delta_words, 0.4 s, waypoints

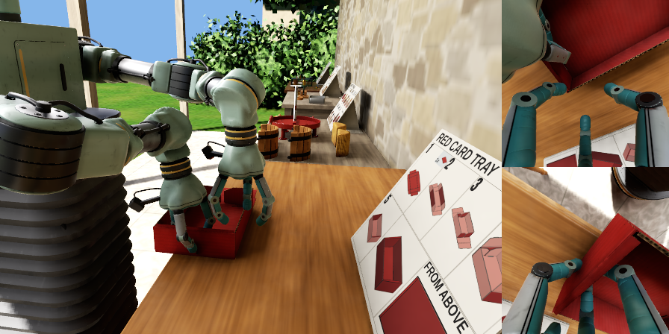R -111 382 646, 19 98 -7, 14 5 99, 4, tips 0 -13 144, 6 6 141, -5 6 141. L -9 314 652, 5 100 2, 13 -3 99, 65, tips 0 40 146, 35 -20 146, -35 -20 146. Base. Camera 1187, 0 31 95, 100 -1 0

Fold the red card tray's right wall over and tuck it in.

R down 1 tipaway 0 open 13t500524484i478484480m522485480 L left 1 down 17 near 1 cw 1 open 1t500500500i500500500m500500500 B500500500
